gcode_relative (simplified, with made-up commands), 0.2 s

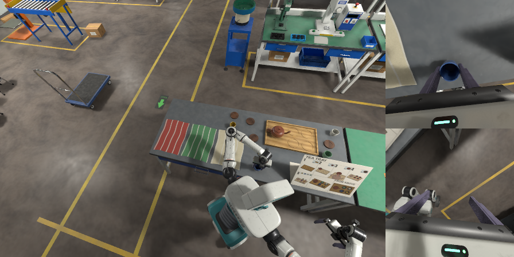R 368 -349 958, 0 0 -100, 0 -100 0, 128. L 329 206 833, 0 0 -100, 69 -73 0, 56. Base. Camera -269 -1 2284, 18 49 -85, 88 -47 -8

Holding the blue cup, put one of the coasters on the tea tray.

T2 G91 G1 X0.0 Y0.0 Z0.0 A0.0 B0.0 C0.0 S39.7
